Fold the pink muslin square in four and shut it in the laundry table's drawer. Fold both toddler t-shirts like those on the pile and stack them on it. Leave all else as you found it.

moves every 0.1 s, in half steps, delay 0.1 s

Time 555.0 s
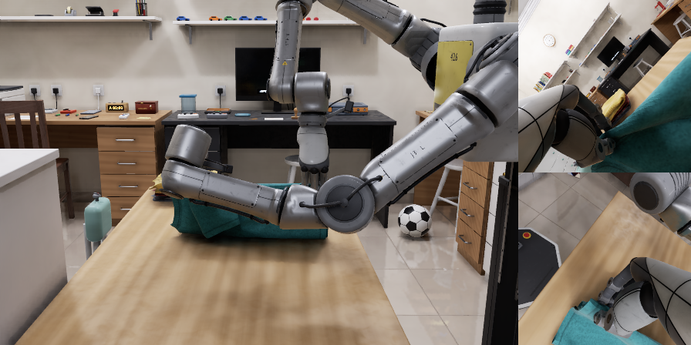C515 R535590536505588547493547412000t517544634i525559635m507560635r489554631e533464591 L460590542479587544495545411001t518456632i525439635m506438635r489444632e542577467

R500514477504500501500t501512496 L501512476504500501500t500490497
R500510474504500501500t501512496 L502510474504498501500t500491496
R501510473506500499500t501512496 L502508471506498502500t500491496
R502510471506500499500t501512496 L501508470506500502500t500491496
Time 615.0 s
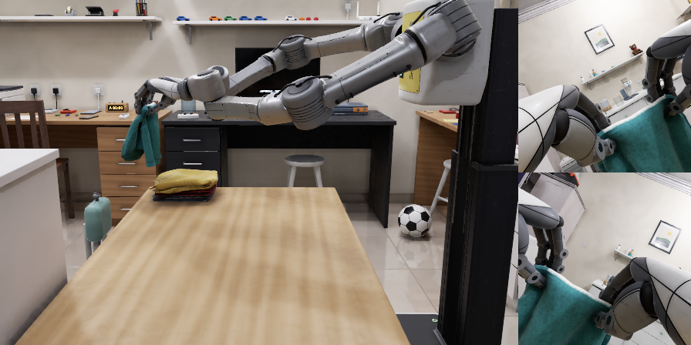C515 R413552657440575473423436492003t517542633i524562635m506562636r488557632e534511722 L416554629441576527577563490003t517458634i525438635m506438636r489443632e532540556

Rt501511496 Lt501488496
R504498498t501511496 L504500498t501488496
R505508496t501511496 L506510499t501488496
R505520496t501511496 L506522499t501488496
R505530496t501511496 L506530499t501488496
R507534498499500502500t501511496 L507532498500500503500t501488496
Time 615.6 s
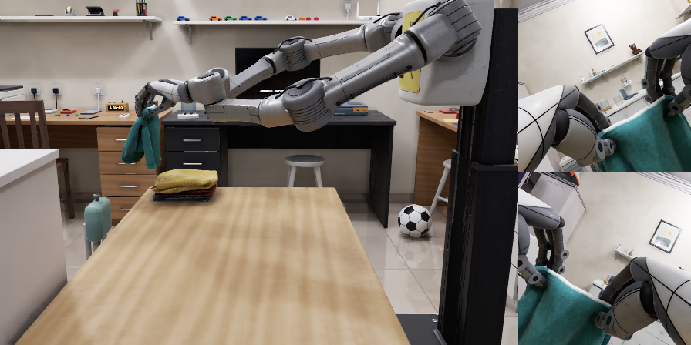C515 R414555657440575473423436492003t517542633i524562635m506562636r488557632e535513721 L417557629441576527577563490003t517458634i525438635m506438636r489443632e533542557

R511532496t501511496 L510530497t501488496e509518512
R512526497500500503500t501511496 L511526499500500503500t501488496e508516509
R515516497t501511496 L515518497t501488496
R522512497500500503500t501511496 L522514497502500501500t501488496
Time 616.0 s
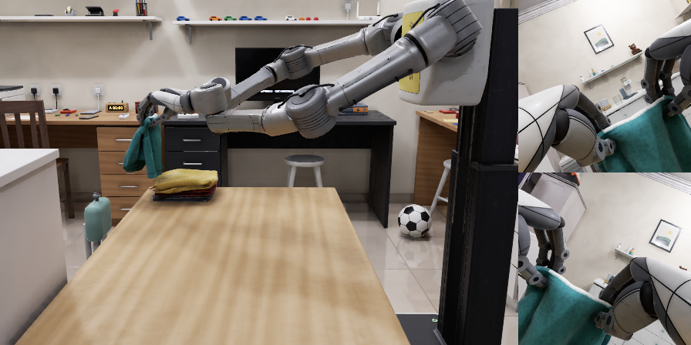C515 R415562657440575473424436492003t517542633i524562635m506562636r488557632e536520721 L418564629440575527576564490003t517457634i525438635m506438636r489443632e535546558

R530506498t501511496e508508509 L528510497t501488496
R537508498499500502500t501511496e513508515 L532508497500500503500t501488496
R540508498499498502500t501511496e512506517 L537508498t501488496
R540510498500498503500t501511496 L537510498t501488496
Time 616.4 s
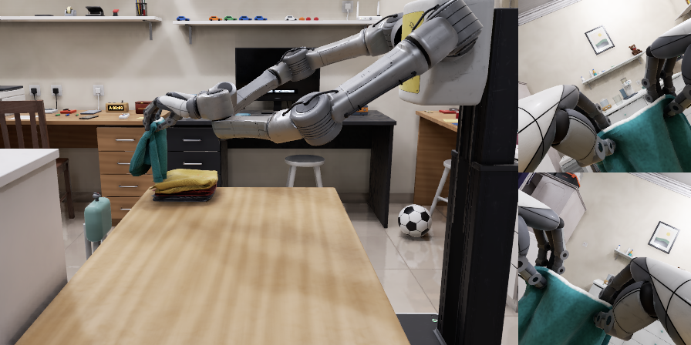C515 R420565657438574473425434492003t517542633i524562635m506562636r488557632e539522724 L423567629439574527575565490003t517457634i525438635m506438636r489443632e538550555

R536510500500500503500t501511496 L537512498502500501500t501488496
R535516497t501511496 L536514495500500503500t501488496
R535518497t501511496 L536520495t501488496
R534516499500500503500t501511496 L537522498t501488496
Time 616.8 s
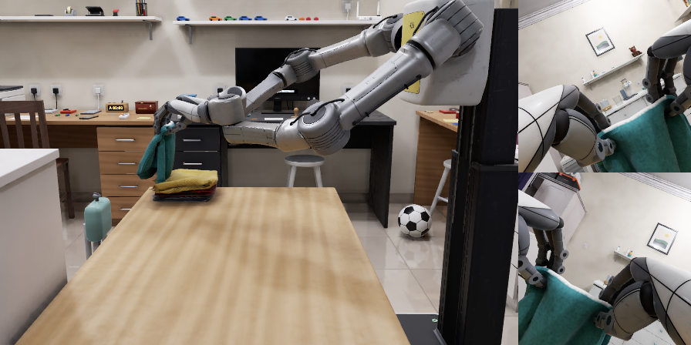C515 R428568657438573472426433492003t517542633i524562635m506562636r488557632e542523728 L430570629438573527574566491003t517457634i525438635m506438636r489443632e542556552

R535520497t501511496e511514509 L536520500502500501500t501488496e519520492
R535520497t501511496 L534522499t501488496e519520492
R535522497t501511496 L532522497500500503500t501488496e519520495
R535526497499500502500t501511496 L534526499t501488496
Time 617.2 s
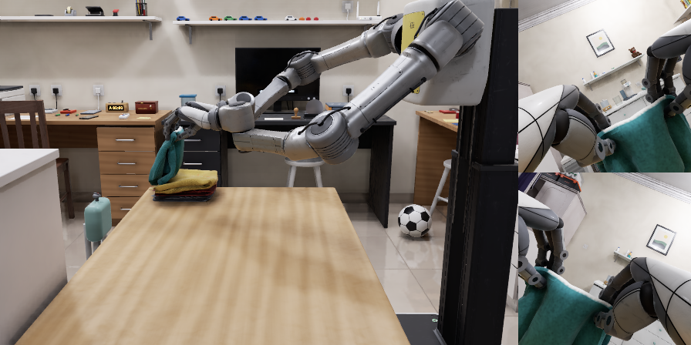C515 R435572657437572472427432492003t517542633i524562635m506562636r488557632e545526731 L437575629437573528574567491003t517457634i525438635m506438636r489443632e547561549

R535526497t501511496 L534524499t501488496
R535526497t501511496 L534526499t501488496
R532524497500500503500t501511496 L534526499500502503500t501488496
R532526497t501511496 L534528499t501488496i498508497
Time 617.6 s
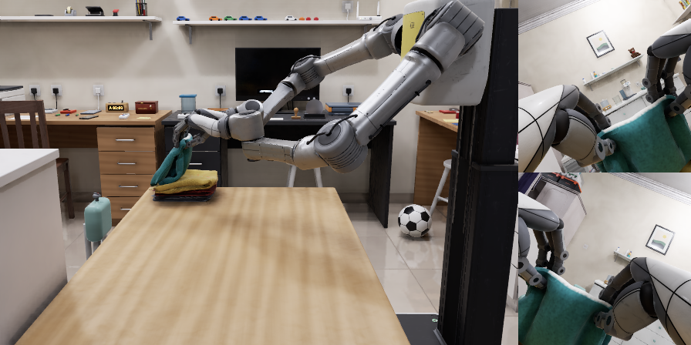C515 R442578657436572472427432493003t517542633i524562635m506562636r488557632e548530733 L444580629437572527573568491003t517457634i525438635m506438636r489443632e552566548

R531526496t501511496e510518500 L532528497502500501500t501488496
R531526499500500503500t501511496e509514502 L528526497502500501500t501488496
R530526498t501511496 L528526497500500503500t501488496
R528526499t501511496 L527526498t501488496
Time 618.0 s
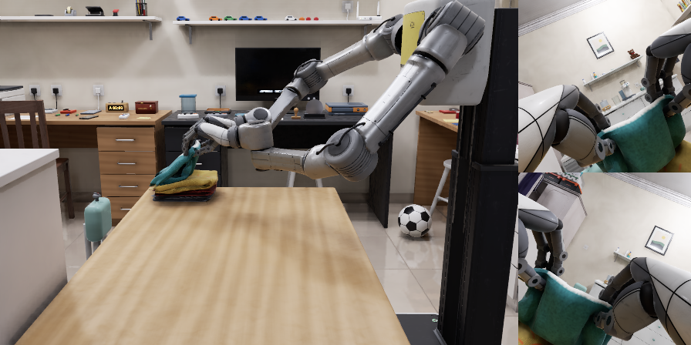C515 R448584657435570472428431492003t517542633i524562635m506562636r488557632e551534734 L451587629436571528572569491003t517457634i524438635m506438636r489443632e558571547

R527524498t501511496 L524524498t501488496
R524524498499498502500t501511496 L524526498t501488496e514510498
R521526499t501511496 L524526498t501488496e512508497
R520524498500500500500t501511496 L521524499t501488496
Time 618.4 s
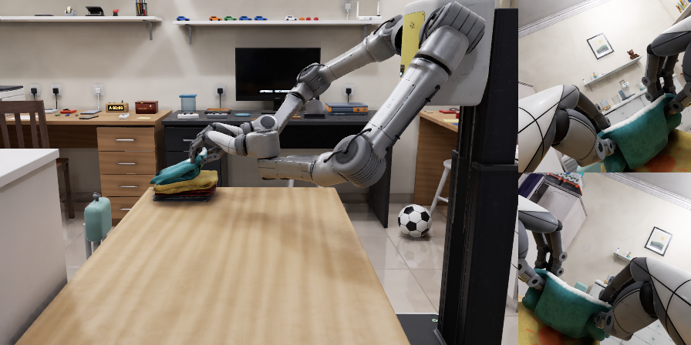C515 R453590657434570472429430492003t517542633i524562635m506562636r488557632e554538735 L456593629435571528571569491003t517457634i524438635m506438636r489443632e562575546

R520522498t501511496 L520522498t501488496
R518520496t501511496 L520520498t501488496
R515516497t501511496 L517516498t501488496
R511512499t501511496 L511512499t501488496
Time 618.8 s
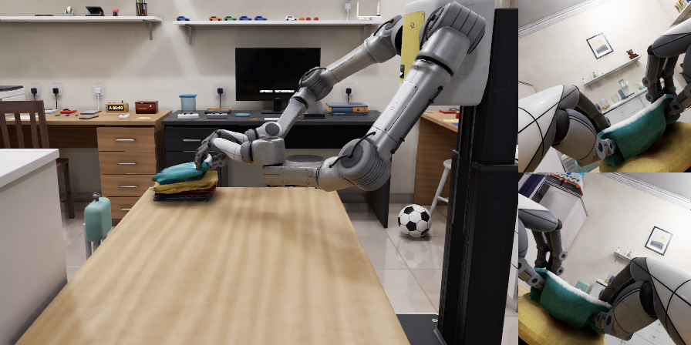C515 R457595657434570472429430493003t517542633i524562635m506562636r488557632e556541735 L460598629435571528571570491003t517457634i524438635m506438636r489443632e566577546

R507506501t501511496 Lt501488496
Rt501511496 L504500498t501488496
Rt501511496 Lt501488496
Rt501511496 Lt501488496
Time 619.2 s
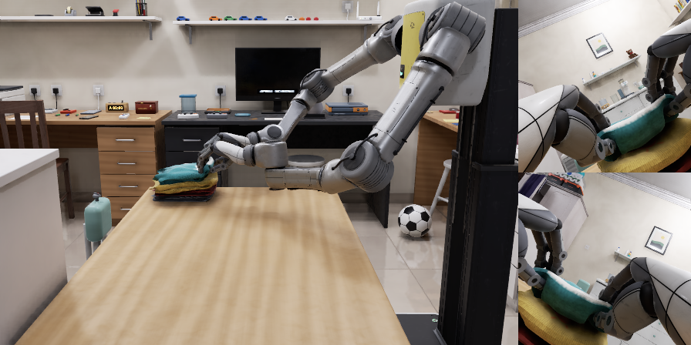C515 R458597657434570472429430493003t517542633i524562635m506562636r488557632e557542735 L461600629435571528571569491003t517457634i524438635m506438636r489443632e567578546

Rt501511496 Lt501488496
Rt501511496 Lt501488496
Rt501511496 L501496498t501488496
R501498498t501511496 Lt501488496
Rt501511496 Lt501488496
Rt501511496 L501498498t501488496
Rt501511496 Lt501488496
Rt501511496 Lt501488496
Rt501511496 Lt501488496
Rt501511496 Lt501488496
R504502498t501511496 L504500498t501488496
R506504499t501511496 L507504498t501488496
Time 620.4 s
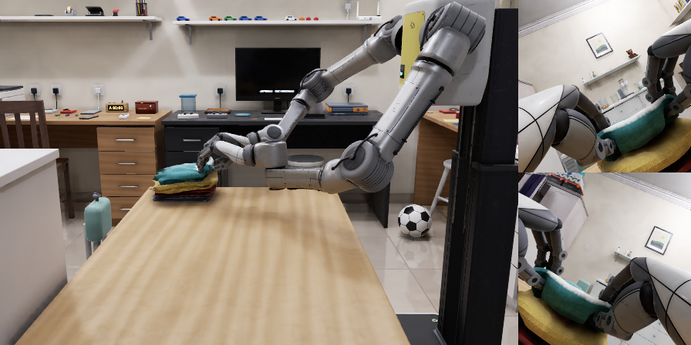C515 R458597657434570472429430492003t517542633i524562635m506562636r488557632e557542735 L461599629435571528571569491003t517457634i524438635m506438636r489443632e567578546

R507504501t501511496 L507506498t501488496
R507504501t501511496 L506504499t501488496
R507504498t501511496 L504502498t501488496
Rt501511496 L504500498t501488496
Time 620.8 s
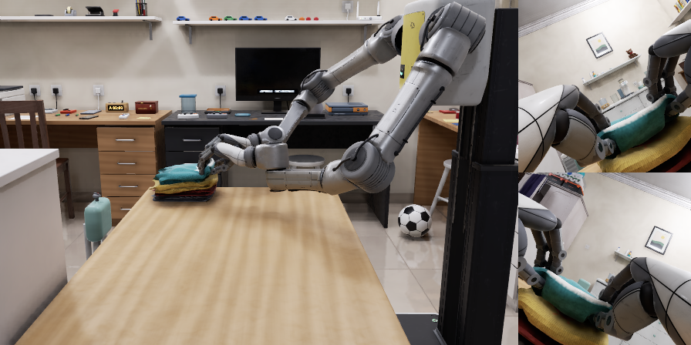C515 R459598657434570472429430492003t517542633i524562635m506562636r488557632e557543735 L462601629435571528571569491003t517457634i524438635m506438636r489443632e567578546

Rt501511496 Lt501488496
Rt501511496 Lt501488496
Rt501511496 Lt501488496
Rt501511496 Lt501488496
Rt500509497i499492498m500495498 Lt501490497i499508498m500505498r500500499
R501496498t500504499i500495499m500498498r500503500 L501496498t500496498i500504498m500503498r500497499
R498494499t499496501i500501500m500502499r500508500e491494495 L500494497t499504500i500499500m500499499r500493499
R498492499t499492501i501505500m500506499r500509499 L498494499t499509500i500494500m500495499r500490500
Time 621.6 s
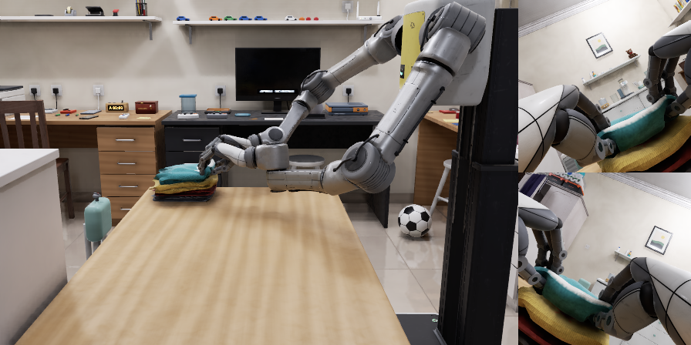C515 R459599657434570472429430492004t517542633i524562636m506562636r488557632e557543735 L462601629435571528571569491004t517458634i524438636m506438636r489442631e568578546

R498492499t499494501i500503500m500503500 L496492499t499505501i500497501m500498500r500495500
R497492498t499493500i500505500m500505500r500506500 L496490499t499507501i500495500m500495500r500495500
R497490498t500498500i500502500m500501500r500503500 L496490499t500503500i500498500m500498500
R497492498t499496500i500505500m500504500r500505500 L496490499t499505500i500495500m500494500r500494500
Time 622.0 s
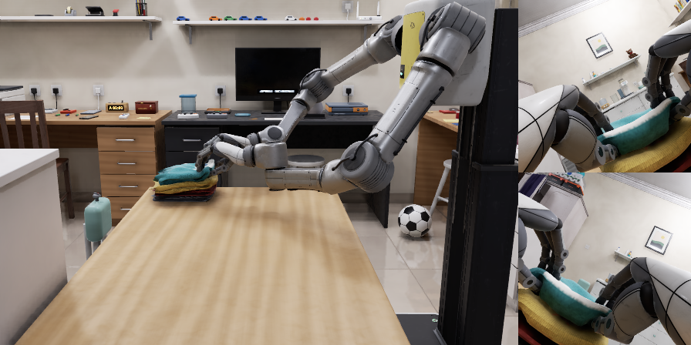C515 R458598657434570472429430492016t516534634i525566636m506567635r488567631e556542735 L461600629435571528571569491016t516466634i525434636m506434635r489434631e567578546

R498494499t500499500i500502500m500501500r500502500 L497492498t500501500i500499500m500499500r500498500
R498494499t499496500i500504500m500505500r500505500 L498494496t500503500i500496500m500496500r500496500
Rt499493500i500506500m500507500r500506500 L500496497t499505500i500494500m500494500r500494500
Rt498490500i500510500m500510500r500509500 Lt499509500i500491500m500491500r500491500
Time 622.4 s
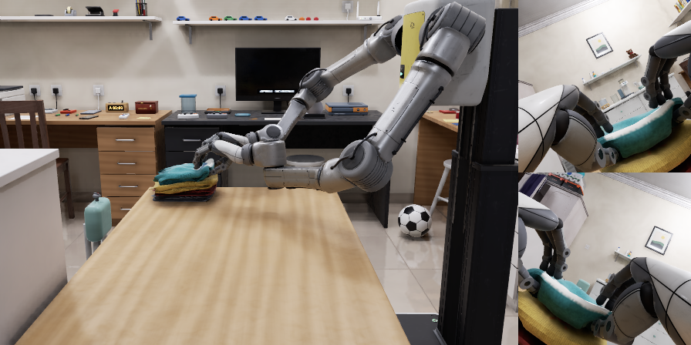C515 R458597657434570472429430492022t515531634i525570636m506570635r488571631e556542735 L460599629435571528571569491023t515469634i525430636m506430635r489429631e566577546

Rt500499500i500501500m500501500r500501500 L504498498t500501500i500499500m500499500r500499500
R507498498t500499500i500501500m500501500r500501500 L508498499t500501500i500499500m500499500r500499500
R514498498t500499500i500501500m500501500r500501500 L516498499t500501500i500499500m500499500r500499500
R521496499t499494500i500506500m500506500r500506500 L521496499t499506500i500494500m500494500r500494500e506502492
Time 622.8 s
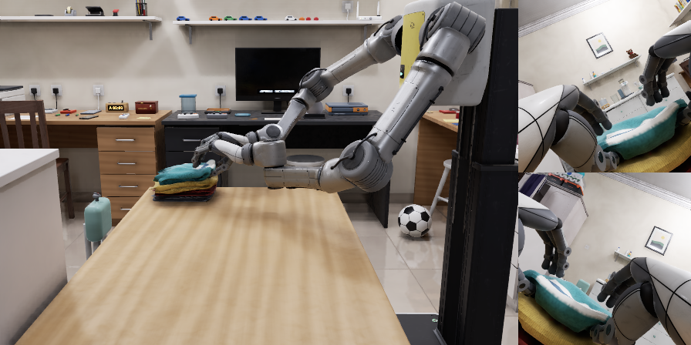C515 R458596657434570472429430492034t514526634i525575636m506576635r488576631e556542735 L460599629435571528571569491033t515474634i525425636m506425635r489424631e566578546

R527496498t500498500i500502500m500501500r500502500 L527494498t500502500i500498500m500498500r500498500e510504490
R532496497t499497500i500503500m500503500r500503500 L532496497t499504500i500497500m500497500r500497500e515506491
R532494497m500501500 L534498499t500501500m500499500e516508492
R531494499t499496500i500504500m500504500r500504500 L531496499t499504500i500496500m500496500r500496500e515508494
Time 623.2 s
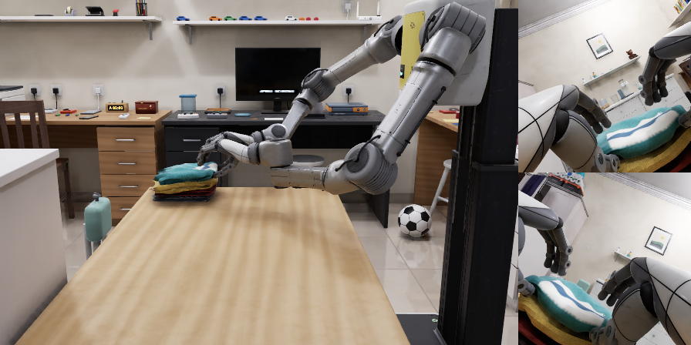C515 R463596657434570472429430493041t514522634i525580636m506580635r488580631e558542737 L465598629435571528571569491041t514478634i525421636m506421635r489420631e569579544

R530494498t500499500i500501500m500501500r500501500 L530492498t500501500i500499500m500499500r500498500e513506493
R528490497501500498500t499496500i500504500m500504500r500504500 L528490499t499504500i500496500m500496500r500496500
R528484497501500496500t500498500i500501500m500502500r500502500 L528484499500500497500t500502500i500499500m500499500r500499500
R528478497501500496500t499495500i500505500m500505500r500505500 L531478496499500494500t499505500i500495500m500495500r500496500
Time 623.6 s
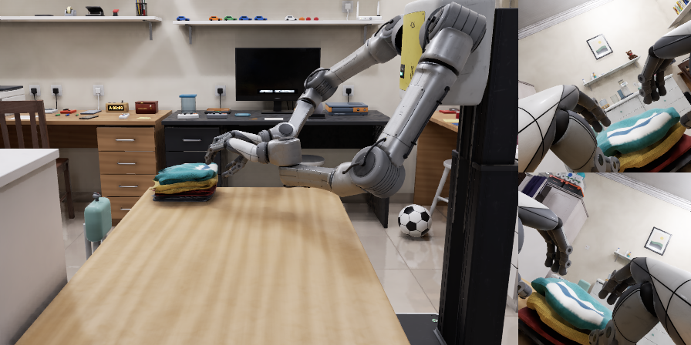C515 R469595657435570472429430492048t513519634i525583636m506583635r488583631e561541740 L472597629435571528571569491047t513481634i525418636m506417635r489417631e573580542

R529472495501500493500t500499500i500501500m500501500r500501500e501480516 L532474495499500492500t500501500i500499500m500499500r500499500
R531470493502500491500t499496500i500504500m500504500r500504500e498474516 L531470493499500492500t499504500i500496500m500496500r500496500
R529470492502500491500t500499500i500501500m500501500r500501500e497476513 L529470495499500492500t500501500i500499500m500499500r500498500
R526472492502500491500t499495500i500505500m500505500r500505500e499478512 L525472494499500492500t499505500i500495500m500495500r500495500
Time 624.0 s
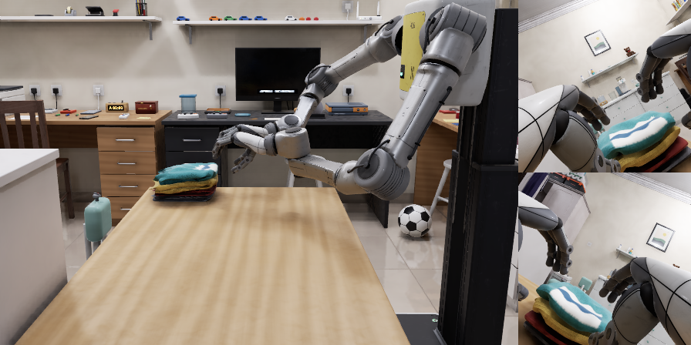C515 R475590656438574472425434492055t513515634i525586636m506587635r488587631e562537743 L478592628439574528575565490054t513484634i525414636m506414635r489414631e574581539

R522474494501500493500t500498500i500502500m500502500r500502500e498480509 L522476494499500492500t500502500i500498500m500498500r500498500
R518478496501500496500t499495500i500505500m500505500r500505500 L516478495499500494500t499505500i500495500m500495500r500496500
R512488497501500496500i500504500 L512486497t499504500i500496500m500496500r500496500
R507494498m500503500 L507492498498500499500
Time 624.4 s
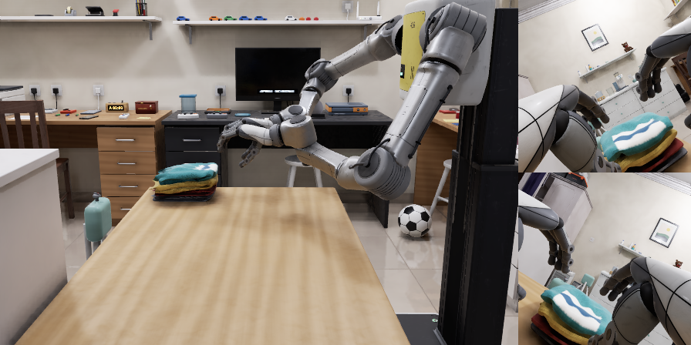C515 R480585656442577473422438492063t512511634i525590636m506591635r488591631e562533746 L483587627443578527578561490062t512488634i525410636m506410635r489410631e574580537

hold
L501498498
hold
R504496498t500497500i500502500m500502500r500503500 L504494495501500498500t500502500i500498500m500498500r500498500
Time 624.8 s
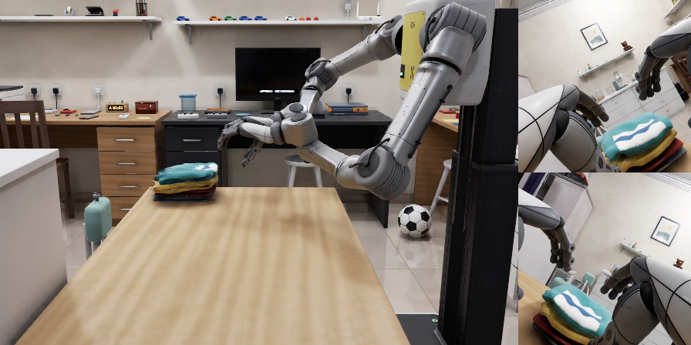C515 R480585656443578473421439492068t512509635i525594636m506593635r488594631e562533746 L483587627444578527579561489069t512491634i525407636m506407635r489406631e574580537

R510490500501498498500 L508488486500500497500
R513484503502498494500t499496499i500503499m500504500r500504500 L513482480499502494500t499504500i500496500m500496500r500496500
R516478505502498491500 L517480475498502493500
R519476505502498491500t500497500i500504500m500504500r501503500 L518476474496504492500t499504500i500496500m500496500r500496500e486482466
